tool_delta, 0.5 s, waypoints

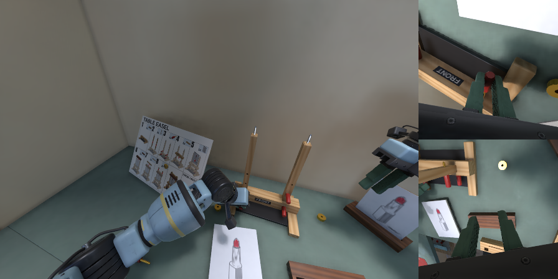R 428 305 270, -32 95 2, 94 32 -11, 30. L 118 497 350, 46 84 28, -87 37 32, 13. Base. Camera 545, 0 52 86, 100 0 0

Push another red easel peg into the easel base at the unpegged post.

R500500500500500500500 L488501507500500500487 B500500500
